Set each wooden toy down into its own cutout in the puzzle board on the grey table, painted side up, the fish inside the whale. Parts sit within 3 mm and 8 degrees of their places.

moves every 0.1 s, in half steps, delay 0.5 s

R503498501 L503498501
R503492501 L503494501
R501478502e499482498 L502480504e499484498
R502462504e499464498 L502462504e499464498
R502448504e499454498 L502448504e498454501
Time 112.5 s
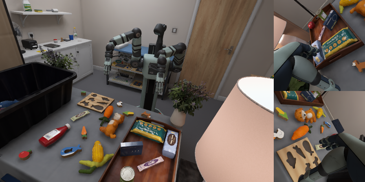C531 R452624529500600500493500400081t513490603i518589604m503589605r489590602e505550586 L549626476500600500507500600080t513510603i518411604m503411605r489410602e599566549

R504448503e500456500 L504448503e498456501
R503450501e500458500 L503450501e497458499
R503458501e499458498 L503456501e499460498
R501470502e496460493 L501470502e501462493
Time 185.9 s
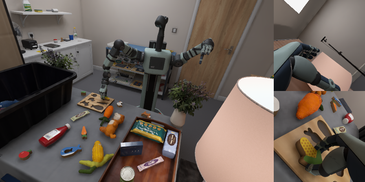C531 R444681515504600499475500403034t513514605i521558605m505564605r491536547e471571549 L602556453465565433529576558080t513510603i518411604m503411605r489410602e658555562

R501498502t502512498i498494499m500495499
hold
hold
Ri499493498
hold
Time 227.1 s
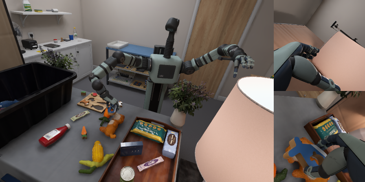C531 R472657445501600501598499483047t513509604i520566605m506570605r492536546e474580494 L629556408473566429523575562080t513510603i518411604m503411605r489410602e673555523

hold
hold
hold
R490496519500486500500
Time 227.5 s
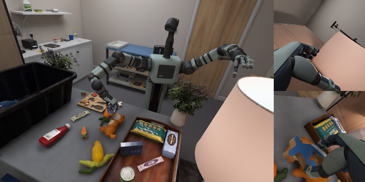C531 R472657446500600500599500483047t514508604i520567605m506570605r492536546e475579494 L630556408473565429522576561080t513510603i518411604m503411605r489410602e673555523

R474498536500470500500e468520521
R454500554500454500500e452528534
R442500567500442500500e454528538
R435502575500434500500e459532533
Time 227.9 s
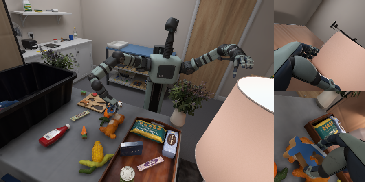C531 R472657446501600500599500483047t514508604i520567605m506570605r492536546e475579494 L630556408473565429522576561080t513510603i518411604m503411605r489410602e673555523

R435500579500430500500t500514499e468530526
R435496577500428500500e482514518
R436494576501426502500e498496505
R436506576501428502500e509494491
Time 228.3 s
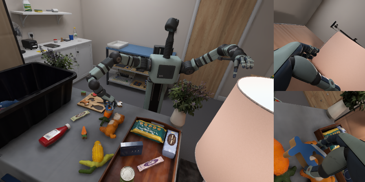C531 R465657453500600500600500507047t514509604i520567605m506570605r492536546e469582498 L630556408473565429522576561080t513510603i518411604m503411605r489410602e673556523

R435526575501432502500e517508473
R450560560500448500500e522534457
R469586539500466500500e527554448
R485584519500482500500e522552457
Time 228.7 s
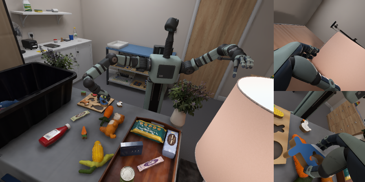C531 R449657471501600500580499560047t513508605i520567605m506570605r492536546e462586505 L630556408473565429522576561080t513510603i518411604m503411605r489410602e673556523

R496566509e516538474
R500540504e509518484
R502520504
R501506502
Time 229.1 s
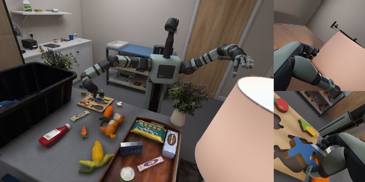C531 R439666483501600500554500584047t513509605i520567605m506570605r492536546e465589500 L630556408473565429522576561080t513510603i518411604m503411605r489410602e673556523

R501502502
R501500502
hold
hold
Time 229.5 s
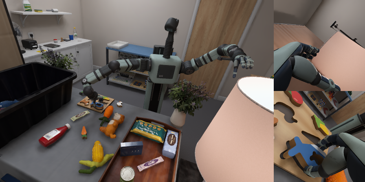C531 R437679484501600500549499587047t513509605i520567605m506570605r492536546e469597494 L630556408473565429522576561080t513510603i518411604m503411605r489410602e673555523

Rt499514499
hold
R502500504
R500504504497500499500
R500508504
